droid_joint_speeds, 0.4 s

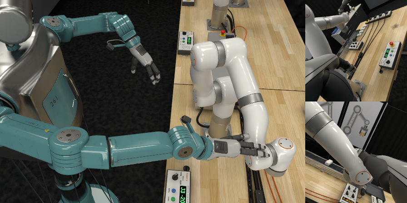R joints 98 25 -110 47 -80 26 -148, 731 -199 1349, 28 34 -90, 96 -6 28, 29, tips 55 104 74, 27 143 97, 5 152 103. L joints 61 53 -48 128 65 -84 34, 410 179 1328, 0 0 -100, -86 50 0, 96, tips 15 12 123, 21 -105 124, 4 -106 125. Torso joints 587. Camera 568 -720 2088, -10 70 -71, 99 11 -2

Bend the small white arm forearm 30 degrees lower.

[-0.11, -0.01, 0.05, 0.01, 0.06, -0.07, 0.03, 0.73, 0.000, 0.000, 0.000, 0.000, 0.000, 0.000, -0.001, 0.004, -0.001, 0.00, 0.00, 0.00, -0.01, 0.00, 0.00, 0.00, 0.00, 0.000, 0.000, 0.000, 0.000, 0.000, 0.000, 0.000, 0.000, 0.000, 0.000]
